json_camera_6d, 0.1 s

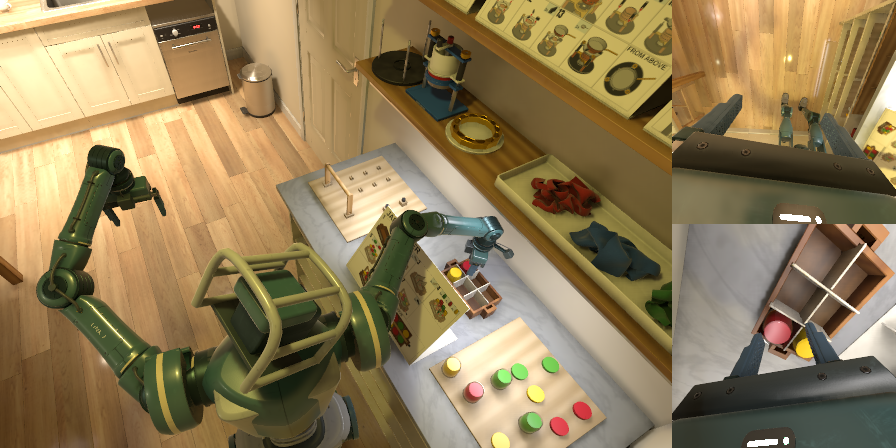R 473 142 1395, -1 61 79, -30 75 -59, 58. L -536 -22 1096, -1 62 79, 95 -24 20, 110. Base. Camera 1274, 1 -62 -79
{"right": {"position": [0.473, 0.142, 1.395], "rotation": [0.953, 0.248, -0.176, -0.304, 0.749, -0.588], "gripper": 0.058}, "left": {"position": [-0.536, -0.022, 1.096], "rotation": [-0.309, -0.752, 0.583, 0.951, -0.236, 0.200], "gripper": 0.110}, "base": [0.000, 0.000, 0.000]}

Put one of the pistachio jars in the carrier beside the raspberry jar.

{"right": {"position": [0.475, 0.168, 1.363], "rotation": [0.953, 0.248, -0.175, -0.303, 0.749, -0.589], "gripper": 0.058}, "left": {"position": [-0.536, -0.022, 1.096], "rotation": [-0.309, -0.752, 0.582, 0.951, -0.236, 0.200], "gripper": 0.110}, "base": [0.000, 0.000, 0.000]}
